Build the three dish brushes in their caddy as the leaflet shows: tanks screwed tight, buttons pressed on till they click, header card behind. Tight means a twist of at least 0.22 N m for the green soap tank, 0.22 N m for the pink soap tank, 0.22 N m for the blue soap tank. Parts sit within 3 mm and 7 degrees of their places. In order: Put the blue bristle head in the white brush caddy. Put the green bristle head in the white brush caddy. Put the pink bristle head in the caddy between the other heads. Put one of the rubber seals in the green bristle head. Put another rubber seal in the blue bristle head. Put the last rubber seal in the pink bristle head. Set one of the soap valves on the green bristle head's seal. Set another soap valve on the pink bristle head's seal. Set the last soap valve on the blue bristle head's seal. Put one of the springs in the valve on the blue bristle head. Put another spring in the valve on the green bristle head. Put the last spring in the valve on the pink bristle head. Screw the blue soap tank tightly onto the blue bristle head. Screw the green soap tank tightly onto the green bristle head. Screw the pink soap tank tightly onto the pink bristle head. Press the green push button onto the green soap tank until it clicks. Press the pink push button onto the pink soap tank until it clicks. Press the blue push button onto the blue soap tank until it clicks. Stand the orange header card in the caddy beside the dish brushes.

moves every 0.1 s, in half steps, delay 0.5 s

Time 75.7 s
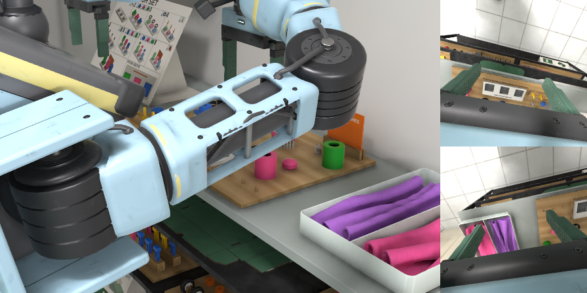C522 R515582512501600501442500582110e532557442 L436580571501600500441501581110e360535567

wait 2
L498500501
L495502503499498498500
L491502505499496498500
L489502506499494498500e489504497
L486504508499492498500e484504495
L484506509498490496500e479510495
L482508510496490497500e477516496
L481510511496490497500e478520498
L480510509495488496500e474522498
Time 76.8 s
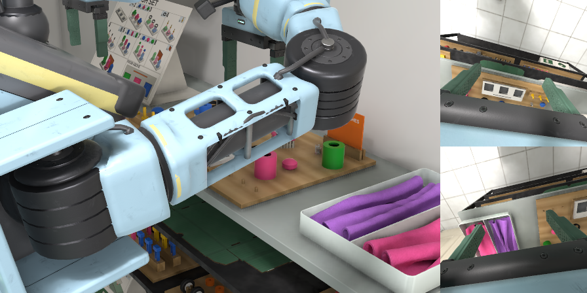C522 R515582512500600501442500582110e532557442 L435580572502600499440502580110e358537567

L480512509494488494500e471526498
L482516508494488494500e474530498
L482520505493488495500e475534500
L483520502493488495500e478536501
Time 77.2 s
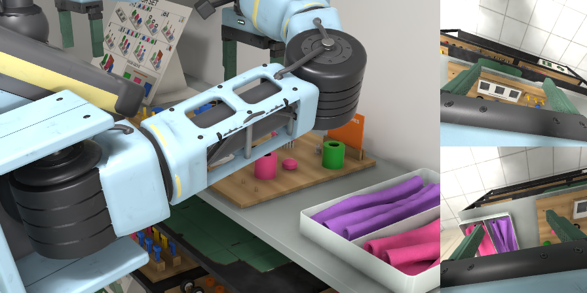C522 R515582511500600501442500582110e532557442 L432582574504600497434505575110e353540567

L487522501492490493500e480538502
L492526498492490493500e483542502
L498528496490492494500e489542506
L502528492488492495500e493546508
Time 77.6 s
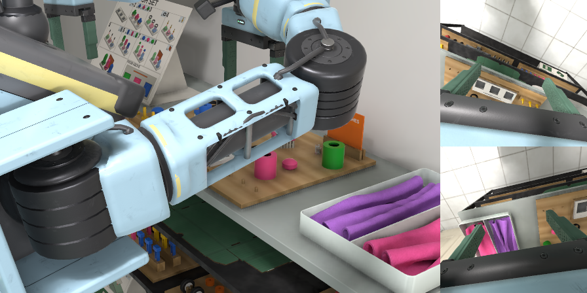C522 R515582511500600501442500582110e532557442 L427585576509599493428511568110e348547566

L508528489490494494500e496548509
L513530486490496494500e501548511
L517528481490500494500e509544513
L524526478488502495500e516544516
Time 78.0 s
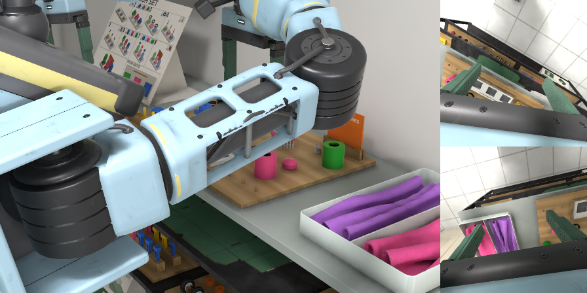C522 R515582511500600501442500582110e532557442 L425590575515598488424519562110e344556567

L529524475491502496500e522542520
L533522473492504498500e525544520
L535518469494506497500e533540523
L537516468495508498500
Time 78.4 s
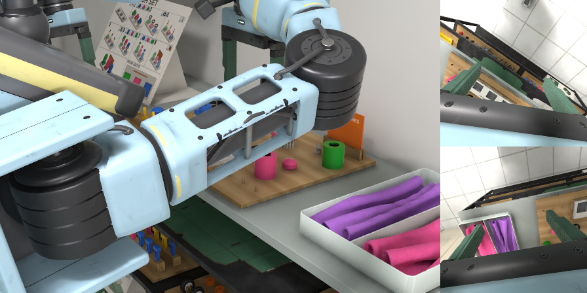C522 R515582511500600501442500582110e532557442 L427596573520596480423528557110e344566569

L539512467497510499500e542526522
L538508465498510501500e543500520
L539504463501512502500e543494520
L539504463503512501500e549496519
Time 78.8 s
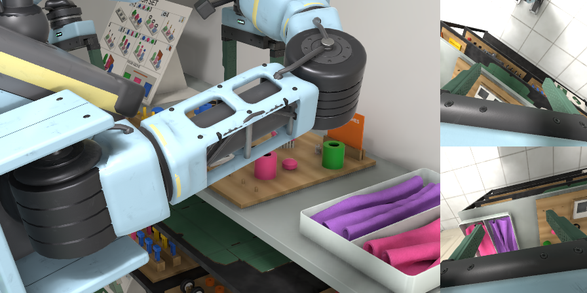C522 R515582512501600501442500582110e532557442 L434601567522594473425534557110e350575574

L535504465504512503500e548496517
L530500467506510503500e547492515
L527500469509510504500e546484513
L523500471509510504500e543480511
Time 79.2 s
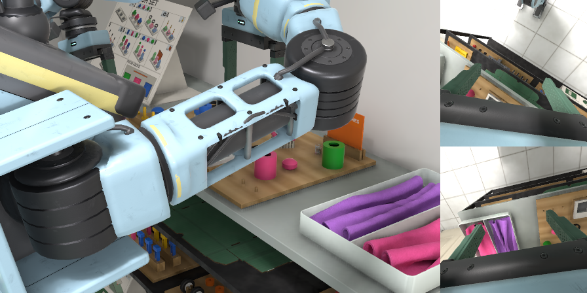C522 R515582512501600500442500582110e532557442 L442604560519593470429534562110e360579578

L520498475510510506500e542474509
L518498479510508506500e542472506
L517498481512508505500e535472506
L512498484514508504500e533470502
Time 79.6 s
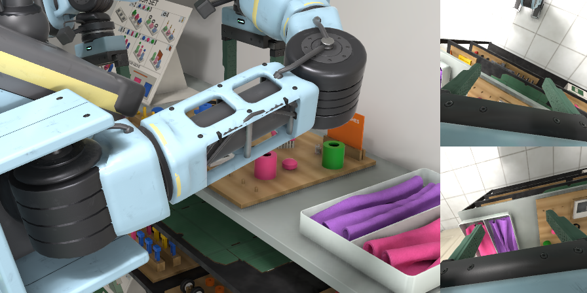C522 R515582512500600500442500582110e532557442 L449604552514595473434530569110e371577582

L509496488514506504500e529470502
Re500502500 L509498491512504505500e527470499
L505498493512504505500e524472498
L504496495512502505500e521472497
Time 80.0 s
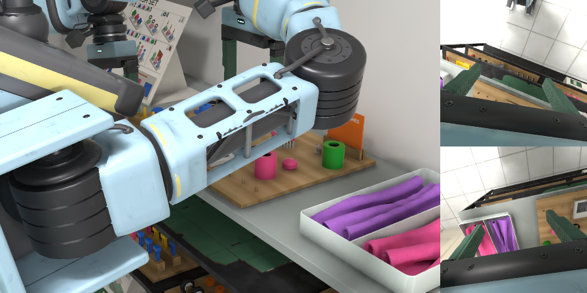C522 R515582512500600501442500582110e532557442 L454604547508598480438521575110e380571583

L503496496511502503500
L503498496508502502500e516480496
L502498499506502503500
L502498499506500503500e508482498
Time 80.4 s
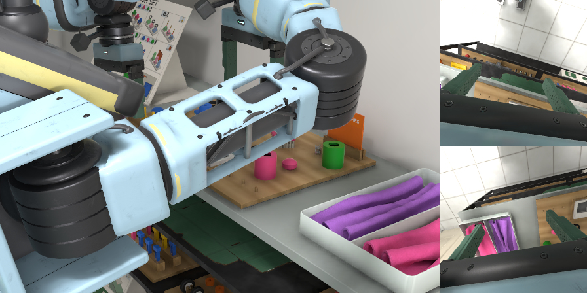C522 R515582511500600501442500582110e532557442 L456604545504599489441511580110e386564583

L500498500505500502500e505484497
Le501488497
L500500500
hold
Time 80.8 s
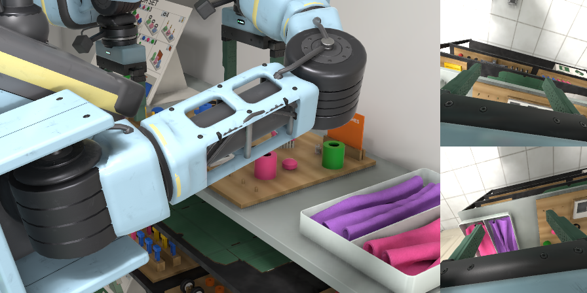C522 R515582511500600501442500582110e532557442 L456603544501600497442503581110e389560583

hold
B500501500
B502503500
B504506500
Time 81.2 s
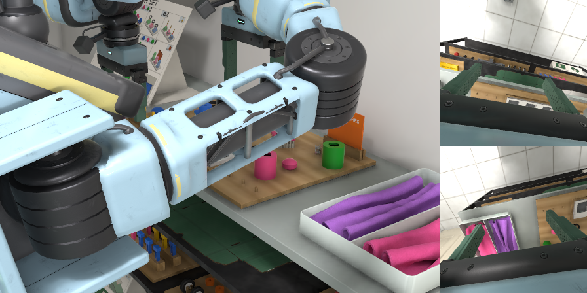C522 R515582511500600501442500582110e532557442 L456603544500600500442500581110e390557582

B507510500
B509513499
B510516499
B512520500
B514523500
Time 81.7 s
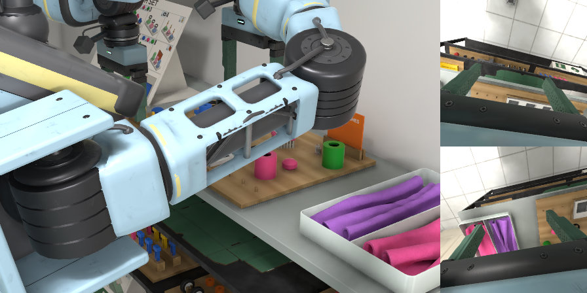C522 R515582512501600501442500582110e532557444 L456603545500600500442500581110e390557584

B516525499
B518527499
B519530499
B521532499
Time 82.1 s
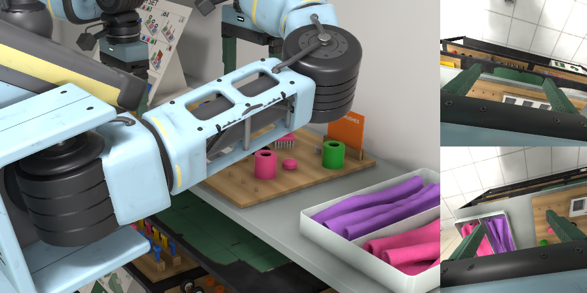C522 R515582519500600501442500582110e532557452 L456603552500600500442500581110e389557592

B522534499
B522535499
B523536499
B524537499
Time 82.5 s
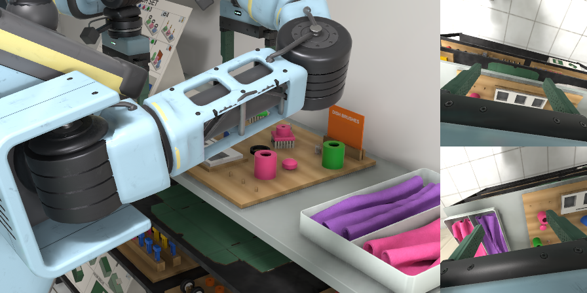C522 R514582533500600501443500582110e531557466 L456603565500600500442500581110e389557606

B525538499
B525539499
B525539499
B524538499
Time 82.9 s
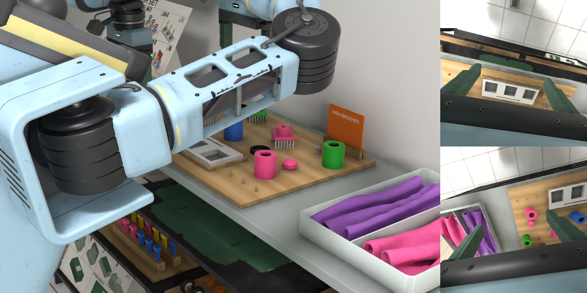C522 R513582551500600501443500582110e530557484 L455603583500600500442500582110e389557624

B524538499
B524537499
B524537499
B522535499
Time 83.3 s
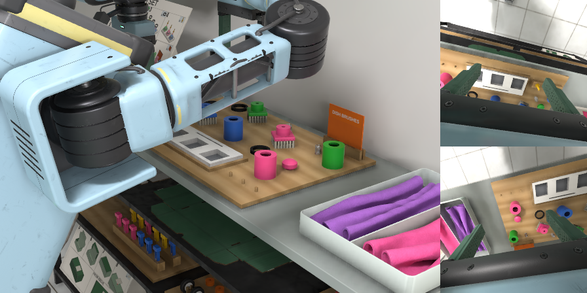C522 R513582571500600501443500582110e529557503 L455603603500600500442500582110e388557645

B521533499
B520531499
B519529499
B517527499
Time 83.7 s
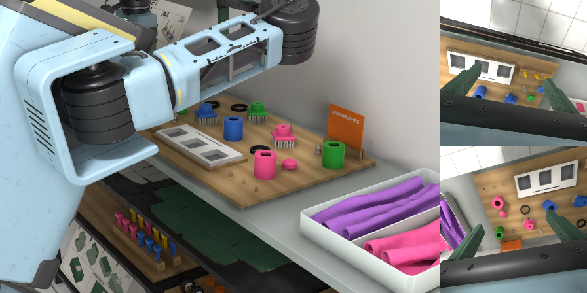C522 R512582590501600501443500582110e529557523 L454603623500600500443500582110e388557664

B515525499
B514522499
B512518500
B510515500
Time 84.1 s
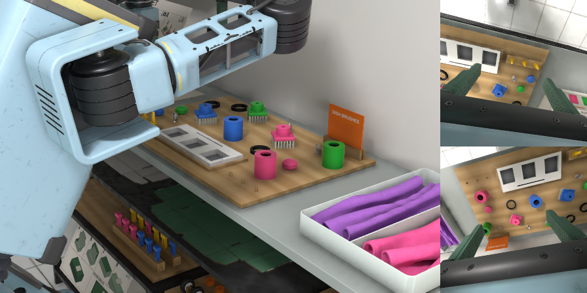C522 R512582607501600501444500583110e528557539 L454603640500600500443500582110e388557681

B508512500
B506510500
B504506500
hold
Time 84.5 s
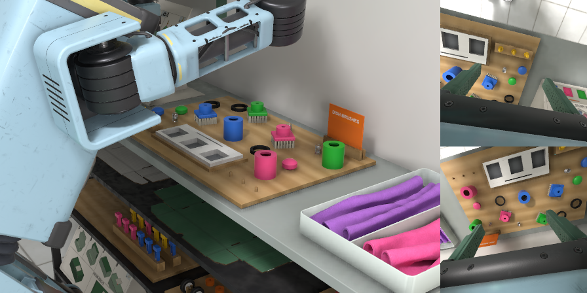C522 R511582619501600500444500583110e527557550 L453603652500600500443500582110e387557693

hold
hold
hold
hold
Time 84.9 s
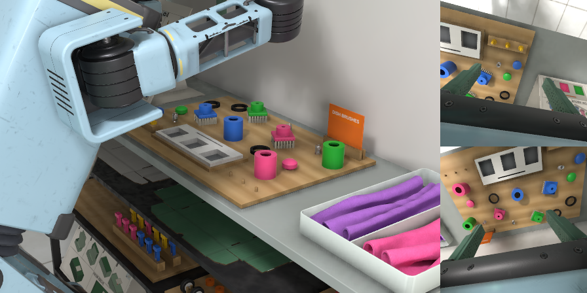C522 R511582625500600500444500583110e527557555 L453603658500600500443500582110e387557698

hold
hold
E499501
E484514
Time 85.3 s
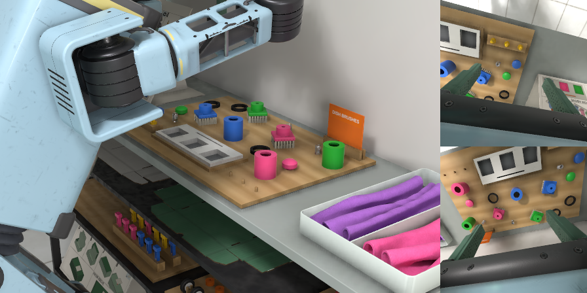C522 R511582624500600501444500583110e527557555 L453603658500600500443500582110e387557698

E456538
E427562
E412575
E419570
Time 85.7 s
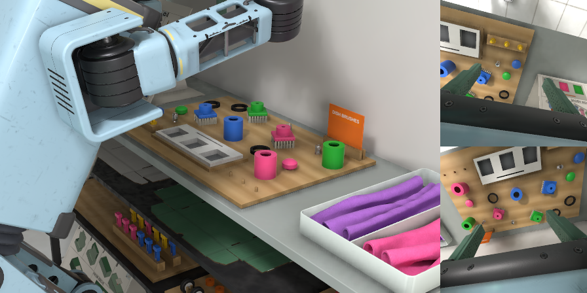C522 R511582625500600501444500583110e527557555 L453603658500600500443500582110e387557698

E444548
hold
hold
hold
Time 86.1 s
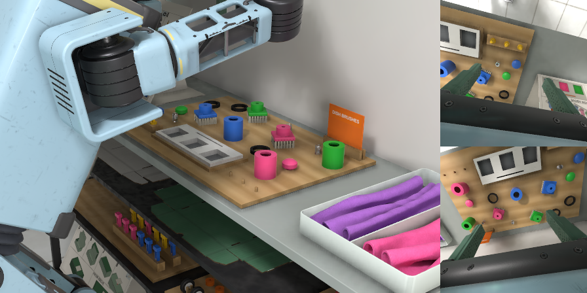C522 R511582625500600501444500583110e527557555 L453603658500600500443500582110e387557698

hold
hold
hold
R504522498e506500492 L507520500
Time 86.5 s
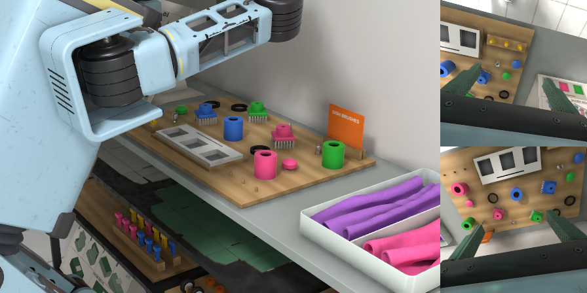C522 R511582625500600501444500583110e527557555 L453603658500600500443500582110e387557698

R511544495500500500460e513502477 L518540498500500500460
R530566492500500500460e518498466 L544554496500500500460
R546576486500500500460e521498459 L567558495501500498460
R562578480500500500460e524514458 L579560494501502498460
R569572477502500501471e526530462 L585554493
R572566477 L587550494
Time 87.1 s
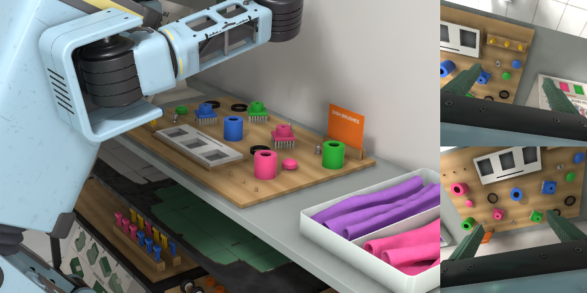C522 R512585624501600500444500583110e529557553 L454606658500600500443500582110e389559698

R575562476 L587548494
R577562476 L582550493
R575562476 L571548495
R569560477 L546542497
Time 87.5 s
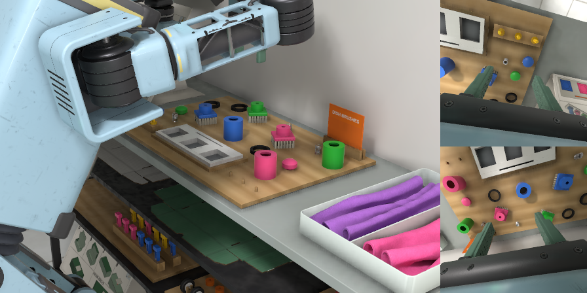C522 R523601621501600500444500583059e534560545 L469618657500600500444500583056e405563697

R562556480 L522534500501500498500e517508492
R543544486 L507518500e508500496
R523534491 L503504499
R508518498
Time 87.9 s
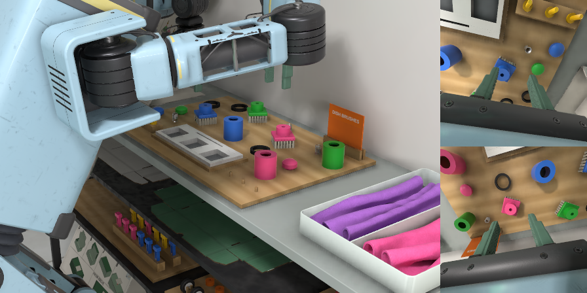C522 R539615616500600501444499583051e537568538 L487629656500600500444500583052e421568692

R503506499
hold
L500500500
R500500500 L500502500
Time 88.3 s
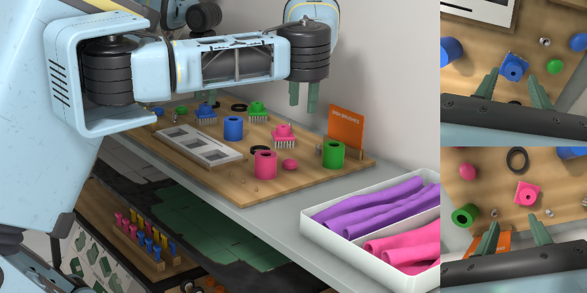C522 R551626612500600501444499583051e538573535 L492634655501600500444500583052e423569691

L502510501
L501518503
L499524502
L500524500500500500489
L500518500
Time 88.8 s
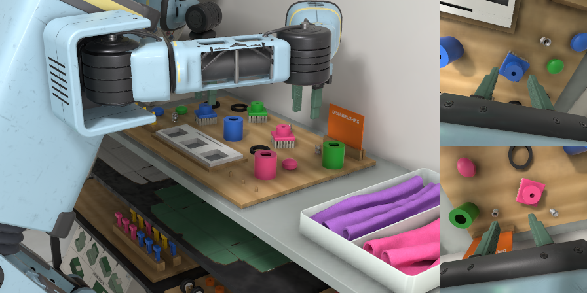C522 R552628612500600501444499583051e538573535 L492634655501600500444500583052e423570691

R500500500500498500500 L502510501
hold
L500502500
L498500499500500500484
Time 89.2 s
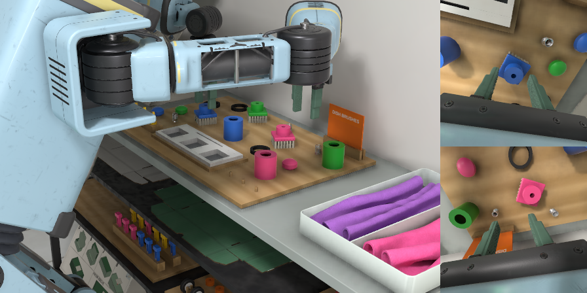C522 R552628612500600501444499583051e538573535 L492638656501600500444500583052e424572691

hold
L500500500
hold
L501496498
